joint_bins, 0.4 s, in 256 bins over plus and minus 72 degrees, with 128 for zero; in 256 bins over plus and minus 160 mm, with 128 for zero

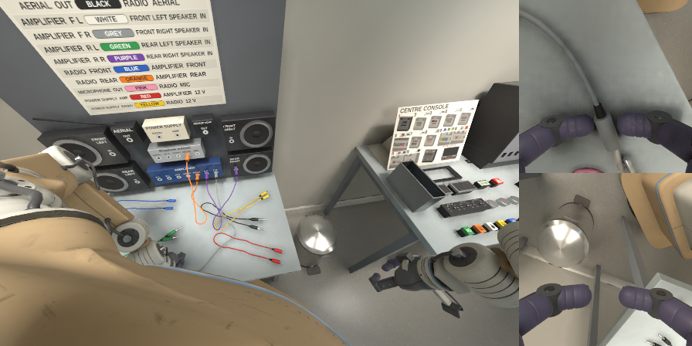R joints 80 44 -101 123 -65 -20 16, 314 -215 169, 11 18 -98, -84 54 0, 20, tips 0 -19 130, 0 18 131. L joints 38 61 -123 118 -15 -53 121, 66 356 -4, -1 7 -100, -100 -7 0, 17, tips 0 17 128, 0 -16 129. Torso joints 588. Base. Head 26 50. Camera 84 33 713, 57 28 -77, 43 -90 0

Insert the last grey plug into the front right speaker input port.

128 128 128 128 128 128 128 41 128 128 128 128 128 128 128 128 128 128 128 128 128 1 128 117 121 128 144 117 128 128 128 128 128 128
